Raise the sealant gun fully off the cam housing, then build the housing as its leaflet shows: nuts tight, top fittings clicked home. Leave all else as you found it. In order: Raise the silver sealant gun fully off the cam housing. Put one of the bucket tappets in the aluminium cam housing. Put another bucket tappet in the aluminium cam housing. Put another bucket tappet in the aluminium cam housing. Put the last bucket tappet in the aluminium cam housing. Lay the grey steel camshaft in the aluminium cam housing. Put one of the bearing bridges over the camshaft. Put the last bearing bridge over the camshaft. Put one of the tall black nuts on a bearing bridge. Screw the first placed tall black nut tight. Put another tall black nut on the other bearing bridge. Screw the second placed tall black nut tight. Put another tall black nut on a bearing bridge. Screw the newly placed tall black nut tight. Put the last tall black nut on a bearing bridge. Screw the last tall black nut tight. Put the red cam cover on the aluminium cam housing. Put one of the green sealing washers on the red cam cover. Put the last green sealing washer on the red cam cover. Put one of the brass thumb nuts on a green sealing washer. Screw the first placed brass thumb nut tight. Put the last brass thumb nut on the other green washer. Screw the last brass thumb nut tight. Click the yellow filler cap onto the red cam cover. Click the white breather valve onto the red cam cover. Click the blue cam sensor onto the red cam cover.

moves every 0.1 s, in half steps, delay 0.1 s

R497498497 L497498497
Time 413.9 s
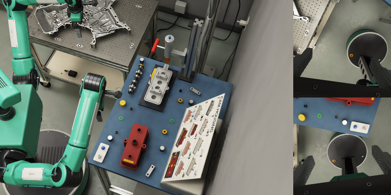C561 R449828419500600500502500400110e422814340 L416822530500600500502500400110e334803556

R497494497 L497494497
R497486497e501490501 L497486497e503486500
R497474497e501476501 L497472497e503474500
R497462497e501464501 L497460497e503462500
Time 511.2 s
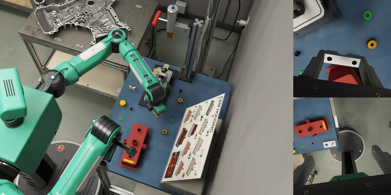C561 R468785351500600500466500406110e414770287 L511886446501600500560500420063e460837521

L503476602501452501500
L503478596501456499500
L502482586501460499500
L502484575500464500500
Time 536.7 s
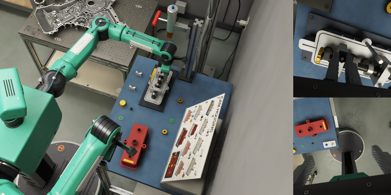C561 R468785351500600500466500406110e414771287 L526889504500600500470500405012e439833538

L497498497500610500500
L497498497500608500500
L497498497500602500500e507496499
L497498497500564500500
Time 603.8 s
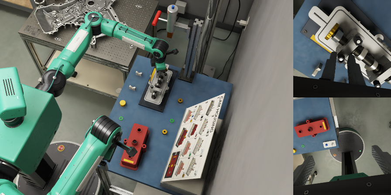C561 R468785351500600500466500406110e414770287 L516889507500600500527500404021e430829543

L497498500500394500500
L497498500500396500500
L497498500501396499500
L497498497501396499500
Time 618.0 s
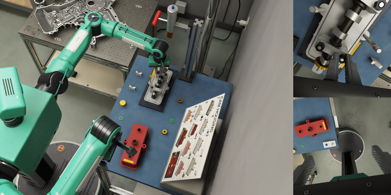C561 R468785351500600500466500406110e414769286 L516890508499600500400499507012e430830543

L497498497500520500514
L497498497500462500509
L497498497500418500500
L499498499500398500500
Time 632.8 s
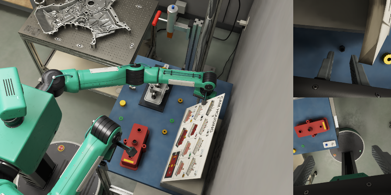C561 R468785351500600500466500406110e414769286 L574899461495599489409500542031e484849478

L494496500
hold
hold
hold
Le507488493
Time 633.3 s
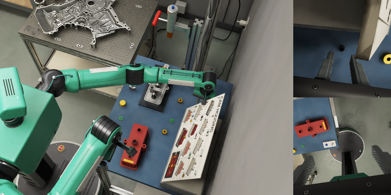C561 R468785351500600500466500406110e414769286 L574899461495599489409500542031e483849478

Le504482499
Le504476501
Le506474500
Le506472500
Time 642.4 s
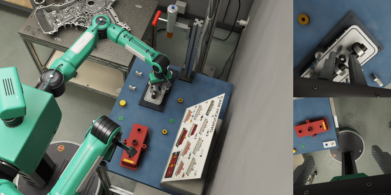C561 R468785351500600500466500406110e414769286 L518888479503600491406500467025e440829537

L499498499503420503500
L497498500501418501500
L497498500501418501500
L497496500501420501500e510496496
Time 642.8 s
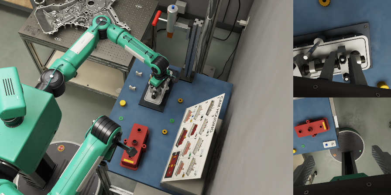C561 R468785351500600500466500406110e414769286 L518888479506600495440500420025e440830537

L497496500501420504500
L497496500500418503500
L497500500500418503500
L497498500500418503500
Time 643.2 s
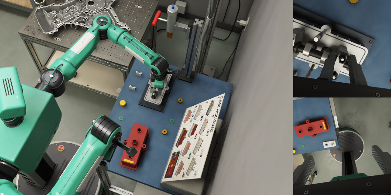C561 R468785351500600500466500406110e414769286 L518888479505600499495499400025e441829537

L496496499500420503500
L496496499500420503500
L497498500497420503500
L497498500497418503500e507496499
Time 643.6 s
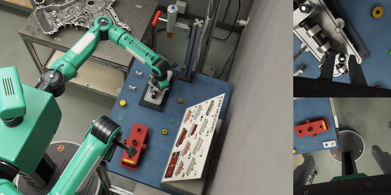C561 R468785351500600500466500406110e414769286 L518888480502600501551500414025e442830536

L497498497499426501500
L497496497499434501500
L497498497499450501500
L497498500499464499500
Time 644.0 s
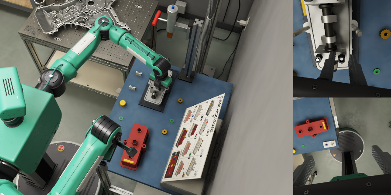C561 R468785351500600500466500406110e414769286 L518888479500600500587500450025e443829535

L497498500499478499500
L496496499500488500500
L497496497500492500500
L497498497500494500475
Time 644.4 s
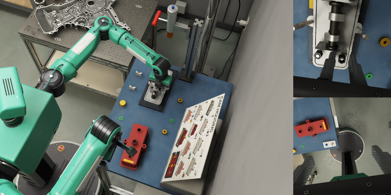C561 R468785351500600500466500406110e414769286 L518888479501600500593499463025e443829536

hold
hold
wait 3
L499498499500542500500
L499498499500586500500
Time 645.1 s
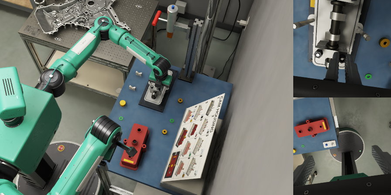C561 R468785351500600500466500406110e414769286 L518888479500600500594499465012e443829536

L499498499500606500500
L499498499500608500500
L497498497499608499500e503496500
L496498499500610500500
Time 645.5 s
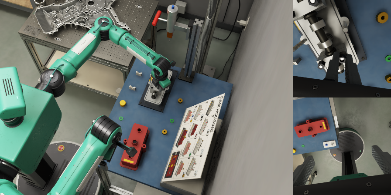C561 R468785351500600500466500406110e414769286 L518888479500600499551500414012e443830535

L496498499500608500500
L496498499500608500500
L496498499500608500500
L497498500500608500500
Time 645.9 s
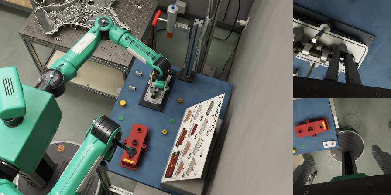C561 R468785351500600500466500406110e414769286 L518888479500600499475499403012e443830535

L497498500500608500500
L497498500500608500500e504496499
L497498500500608500500
L497498500500608500500
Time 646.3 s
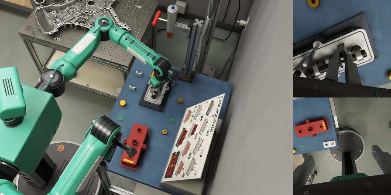C561 R468785351500600500466500406110e414769286 L518888479499600500414499449012e443830535

L497498500500608500500
L497498500500610500500
L497498500500610500500
L499498501500608500500
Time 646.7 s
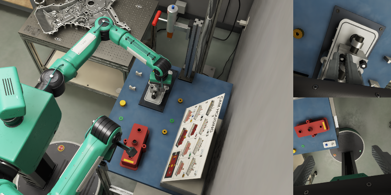C561 R468785351500600500466500406110e414769286 L517888479499600500403499525012e443830535

L499498501500608500500e503496500
L499498501500608500500
L499498501501610499500
L499498501501610499500
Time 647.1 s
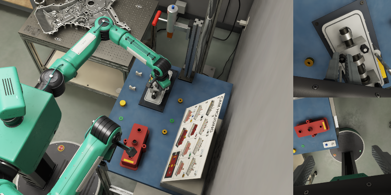C561 R468785351500600500466500406110e414769286 L517888479499600501449499586012e443829535

L499498501500606500500
L500498500500600500500
L499496499499564499500
L499496499500518497515
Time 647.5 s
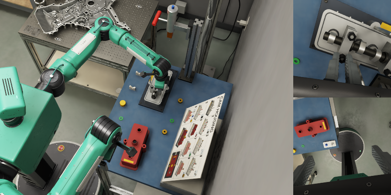C561 R468785351500600500466500406110e414769286 L517888479500600501523499597012e443830535

L500496500501460499509
Re501502504 L499498499500414500500e506494497
L497498497500394500500
L497496500500388500500
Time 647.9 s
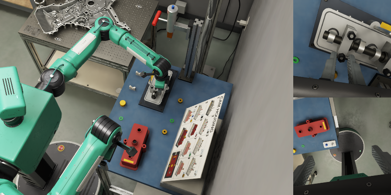C561 R468785351500600500466500406110e414769286 L518889479500600501504499600021e443829535

L496498499500388500500
L496498499500388500500
L497498497500390500500
L499498499500388500500
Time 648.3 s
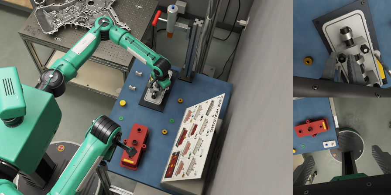C561 R468785351500600500466500406110e414769286 L517888479499600501431499572021e443830535

L499498499500390500500
L496496499500390500500e504496499
L496496499500390500500
L499496499500390500500
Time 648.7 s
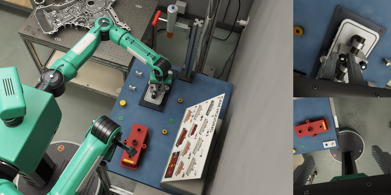C561 R468785351500600500466500406110e414769286 L518889479499600500400499500021e443830535

L499500499500388500500
L499498499500388500500
L497498500500388500500
L496498499500390500500
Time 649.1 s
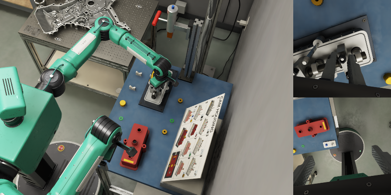C561 R468785351500600500466500406110e414769286 L518888479500600499431499427021e443830535

L496496499500390500500e504496499
L499496499500390500500
L499496499500388500500
L497498497500390500500
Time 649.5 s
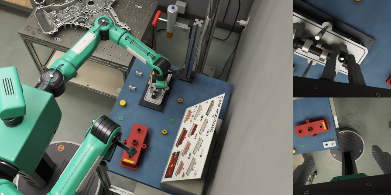C561 R468785351500600500466500406110e414769286 L518888479500600499504499400021e443829536

L499498499500390500500
L497498500500388500500
L497496500500388500500e503496500
L497496500500388500500
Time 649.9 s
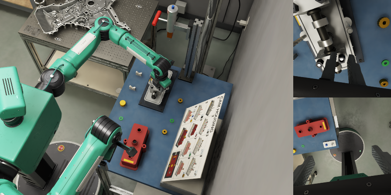C561 R468785351500600500466500406110e414769286 L518888479500600499575499434021e443830535

L499496499500388500500
L496500499500398500500
L499498499501434499500
hold
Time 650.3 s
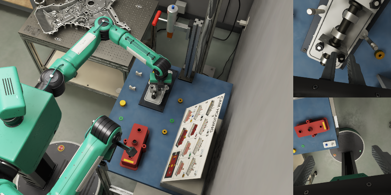C561 R468785351500600500466500406110e414769286 L518888479500600500600500506021e443830535

L499496499500496500500
L496498499
L496498499500508500479
L497498500500546500500
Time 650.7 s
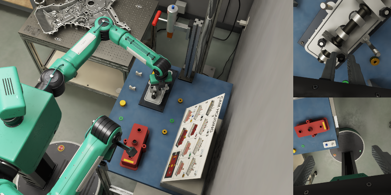C561 R468785351500600500466500406110e414769286 L518888479500600500598500518021e443830535

L497496500499586499500
L499496499499608499500
Re501502504 L499496499500610500500e506494497
L499496499500610500500
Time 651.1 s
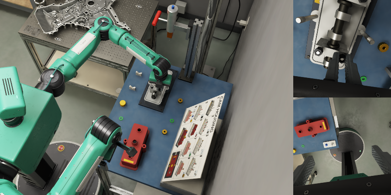C561 R468785351500600500466500406110e414769286 L518889479500600499595499468012e443830536

L499498499500612500500
L497498500501610499500
L497498500499610499500
L497498500500610500500
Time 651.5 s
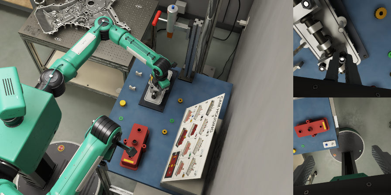C561 R468785351500600500466500406110e414769286 L518889479500600499542499409012e443829536

L497496500500612500500
L497496500500610500500
L497496500500612500500e504496499
L497496500500612500500
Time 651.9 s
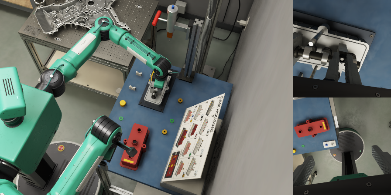C561 R468785351500600500466500406110e414769286 L518889479499600499464499407012e443830535

L497496500500612500500
L496496501500612500500
L497496503500612500500
L497498503500612500500
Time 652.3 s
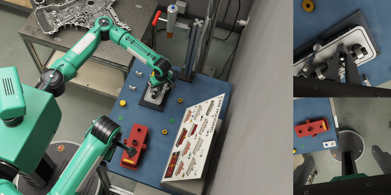C561 R468785351500600500466500406110e414769286 L518889479499600500408499461012e443830535

L499498501500610500500
Re501502504 L499498501500612500500e504494499
L497498503500610500500
L497496503500610500500
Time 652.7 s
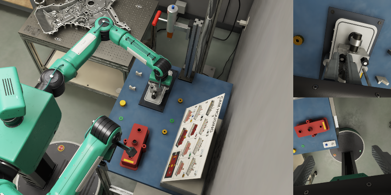C561 R468785351500600500466500406110e414768286 L517889479499600500408499540012e443829535

L499496501500612500500
L497496500500610500500
L497496500500610500500
L497496500500610500500
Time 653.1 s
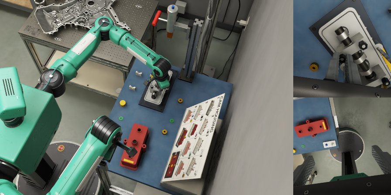C561 R468785351500600500466500406110e413769286 L517889479499600501466499594012e443830535

L497498500499604499500
L497498500499566499500
L499496501501520499514
L499496501501460499509e504496499
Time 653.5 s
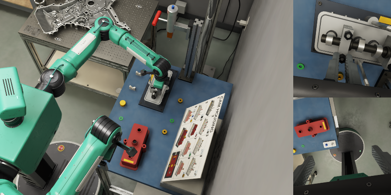C561 R468785351500600500466500406110e413768286 L517889479500600500532500595012e443830535

Re509508503 L497498500500414500500
L496498499500392500500
L497498497500390500500
L497496497500388500500
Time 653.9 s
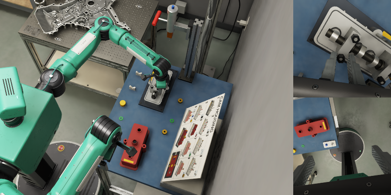C561 R468785351500600500466500406110e414769286 L517889480500600501484499599021e443830535

L496496499500390500500e504496499
L497496500500388500500
L499496499500390500500
L499500499500388500500
